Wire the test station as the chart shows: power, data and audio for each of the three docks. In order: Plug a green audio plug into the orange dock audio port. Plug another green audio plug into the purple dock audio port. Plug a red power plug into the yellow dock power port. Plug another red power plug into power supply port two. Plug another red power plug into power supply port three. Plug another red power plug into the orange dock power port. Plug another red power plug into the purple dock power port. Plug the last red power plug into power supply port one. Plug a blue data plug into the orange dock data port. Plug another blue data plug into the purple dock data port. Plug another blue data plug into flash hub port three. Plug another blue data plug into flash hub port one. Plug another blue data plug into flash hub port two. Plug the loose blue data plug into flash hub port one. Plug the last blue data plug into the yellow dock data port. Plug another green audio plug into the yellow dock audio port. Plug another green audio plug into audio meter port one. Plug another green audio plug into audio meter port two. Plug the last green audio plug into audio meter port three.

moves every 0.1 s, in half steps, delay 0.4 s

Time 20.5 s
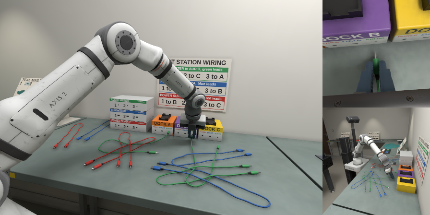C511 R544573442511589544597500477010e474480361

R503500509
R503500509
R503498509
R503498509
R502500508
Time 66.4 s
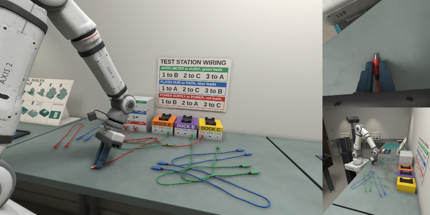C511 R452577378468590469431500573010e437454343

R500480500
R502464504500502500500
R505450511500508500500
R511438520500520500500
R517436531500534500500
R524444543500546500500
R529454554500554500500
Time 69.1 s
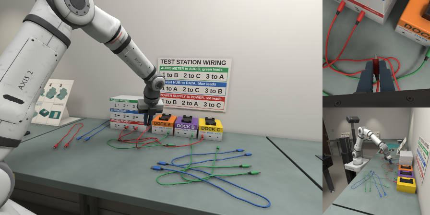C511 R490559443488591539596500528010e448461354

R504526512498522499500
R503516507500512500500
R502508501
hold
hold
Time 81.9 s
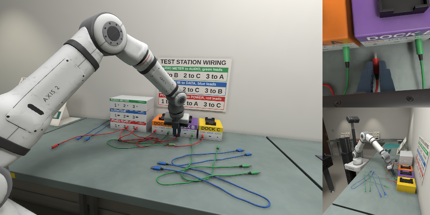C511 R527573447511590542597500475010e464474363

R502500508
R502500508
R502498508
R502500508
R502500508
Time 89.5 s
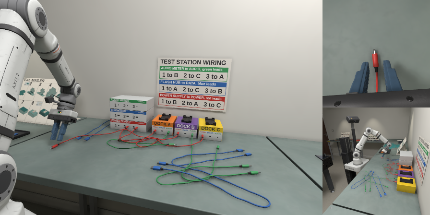C511 R392573416491589456402500520024e409464367

hold
R500500500500500500476
hold
hold
hold
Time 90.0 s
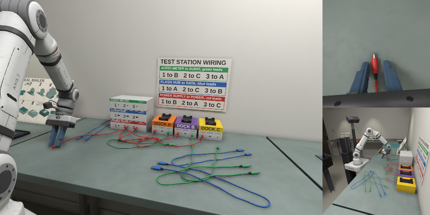C511 R392577414491590456402500519024e409465368

hold
hold
hold
hold
R500492500
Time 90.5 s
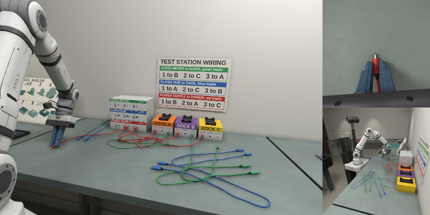C511 R392577414491590456402500519010e409465368

R500484500
R502472501500502500500
R503460502500508500500
R507450507500522500500
R511446512500536500500
R516450518500548500500
R520454523500556500500
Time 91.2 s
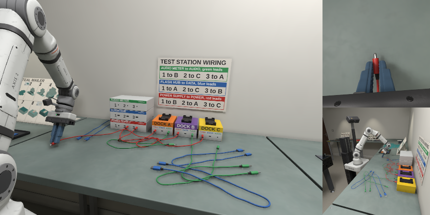C511 R392572414491590456402500520010e409464366

R527458528500562500500
R532466534498562499500
R535474538500562500500
R537480542500562500500
R540482541500562500500
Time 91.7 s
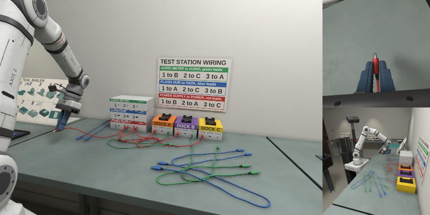C511 R396559419474590464419500558010e415459360

R540488541500562500500
R541492543500564500500
R541494543500564500500
R541496543500562500500
R541498543501562498500
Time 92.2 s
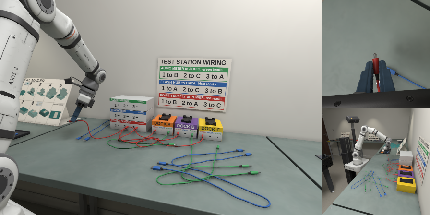C511 R407553430458589485466500594010e422458356

R543502544501562498500
R543506544500562500500
R543508544500562500500
R541510543500564500500
R542514541501564498500
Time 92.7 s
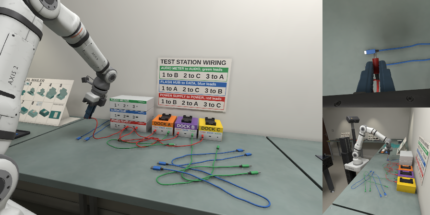C511 R418551441456589511525500597010e426457353

R542518541499562497500
R541522540498562499500
R539526539500564500500
R536532536501564498500
R531536533501562498500
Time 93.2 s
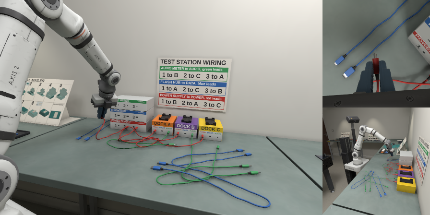C511 R430554453470589534575500566010e428457353

R526540530501562498500
R521542526501560498500
R513536521500550500500
R508530513500538500500
R504520508500524500500
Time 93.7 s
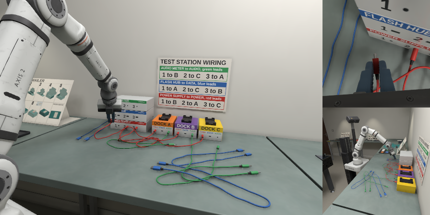C511 R440563463494589545599500512010e427459359

R502512504500514500500
R502504501
hold
hold
R502500501
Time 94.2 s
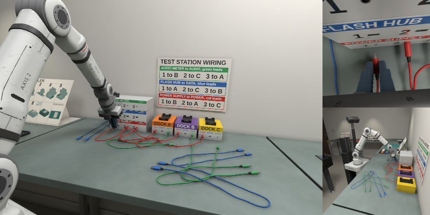C511 R442571467510589544597500477010e425463366

R502500504
R503500507
R503500507
R504500508
R503498509
R502498508
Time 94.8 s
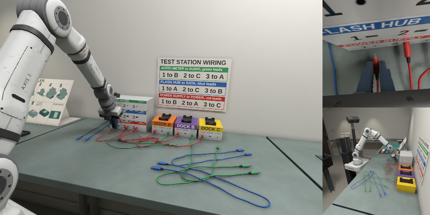C511 R443572468511589544597500475010e425464367

R502500508
R502500508
R503498509
R502498511
R504500512
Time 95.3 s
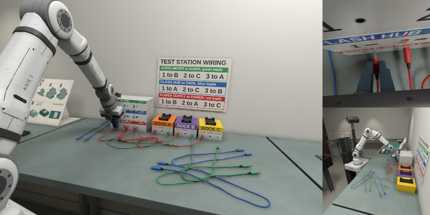C511 R444572470511589544597500475010e426465369

R504500515
R503500517
R504500519
R505500521
R505500521
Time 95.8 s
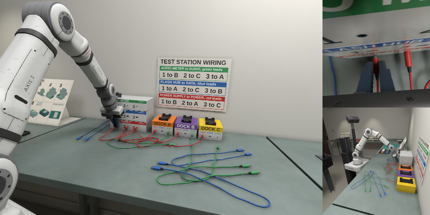C511 R444572472511590543597500475010e426466370

R504498515
R504498512
R503498509
R501498506
R500498500
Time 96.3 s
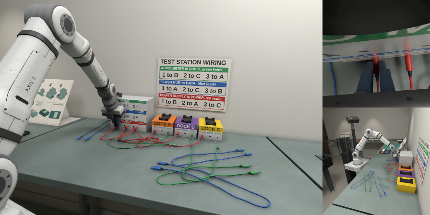C511 R444572473511590542597500475010e426467372

hold
R501498498
hold
hold
R501498498500500500511
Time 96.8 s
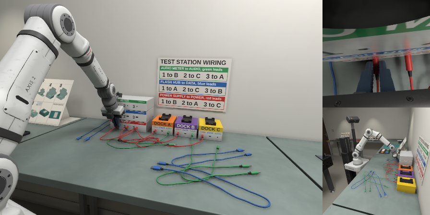C511 R444572473511589543597500475010e426467371

hold
hold
hold
hold
hold
R497496498
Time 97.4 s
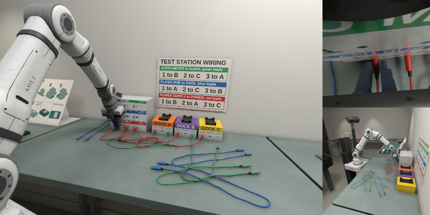C511 R444572473511589544597501475018e426466371

R497490493
R494482484497498501500
R491474470494494501500
R486470457493486503504
R481470446492472502500
R477474438490458500500
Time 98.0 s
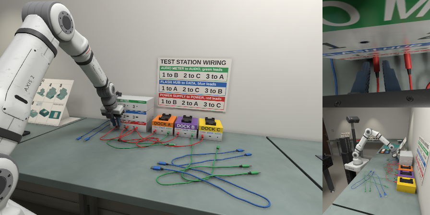C511 R444570472511589544597500475021e426466370

R475478437490448500500
R473482436488440499500
R472486435487438498500
R472488435488438497500
R473490433489438498500
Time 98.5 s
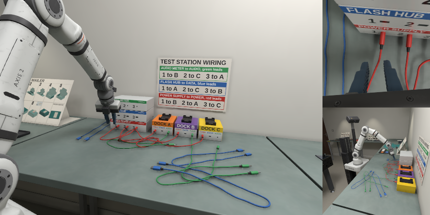C511 R439563458500592538600500501025e426459359

R471490432491438496500
R470492434492436494500
R470494434495436494500
R470494434496438495500
R468494433497438498500
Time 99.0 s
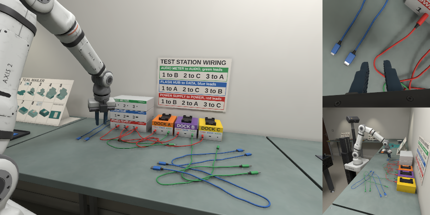C511 R432559440484596524583500555025e425455349

R467494434498438499500
R465494438499438502500
R462494438501438503500
R457496446499438504500
R447498457498438506500
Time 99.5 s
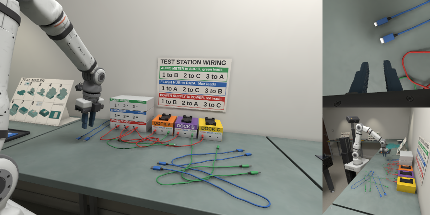C511 R423558422479597509538500593025e422451339

R450502488499438509500
R463504526498438511500
R478506557495438511500
R490506568492440512500
R497506568492440512500
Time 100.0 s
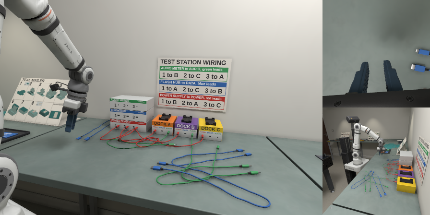C511 R411557408475597495480500598025e420450332

R500508568493438510500
R500510568493438507500
R502512564491442506500
R506512555492448504500
R506514545493458503500
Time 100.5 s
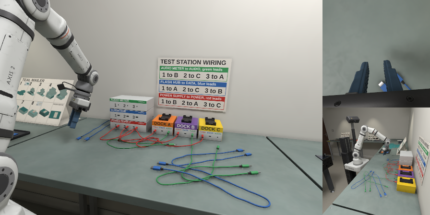C511 R407558424474593474429500570025e419457355

R504512529496470502500
R502512516497482501500
R501508506499492502500
R499504502
hold
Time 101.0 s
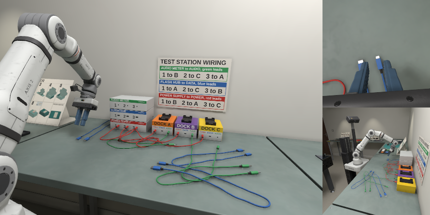C511 R408562439487590457404500529025e417471377

hold
R499508502501498498500
R497518505501494498500
R493536503501490498500
R493548500503490499500
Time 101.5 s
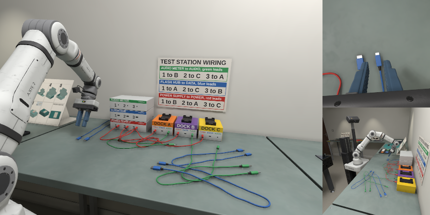C511 R408563440489589456403500523025e416474380

R493548493503492499500
R495540487
R496526488
R498514492
R499506494
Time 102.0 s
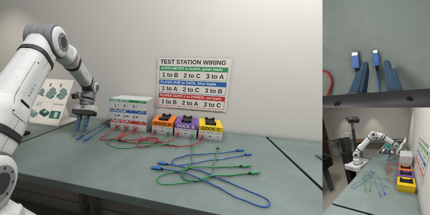C511 R406572441493590457401500516025e414476383

R499502497
hold
R500500500500500500475
hold
hold
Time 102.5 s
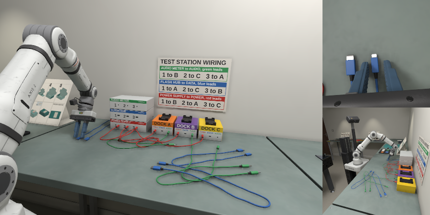C511 R406577438494590457401500515025e414477383

hold
hold
hold
hold
hold
R500490500
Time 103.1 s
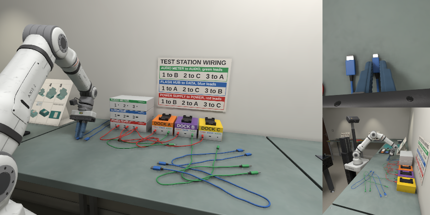C511 R406577438494590457401500515011e414477383

R501480498
R503462492500502500500
R508450484500508500500
R516440472500520500500
R526440462499532502500
R536448454499546502500
R541458450498554499500
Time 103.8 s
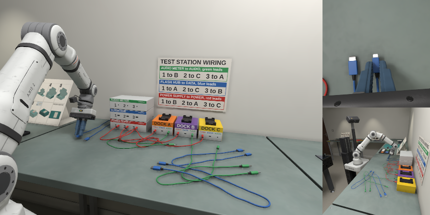C511 R406573438494590457401500516011e414475381

R548466450498558499500
R556472453500558500500
R561478459500558500500
R566482467500558500500
R570486475497558501500
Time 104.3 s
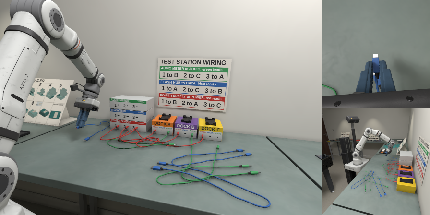C511 R414559427479590462413500548011e421463366

R576488481497558501500
R578492492500558500500
R578496500501558498500
R578500507498558499500
R579502512498558499500
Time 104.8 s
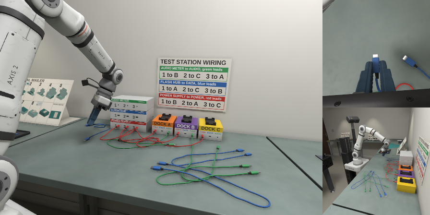C511 R431553417461590479452500588011e430456351

R578504517500558500500
R577504521501558498500
R575506529501558498500
R574510533500558500500
R572512537500558500500
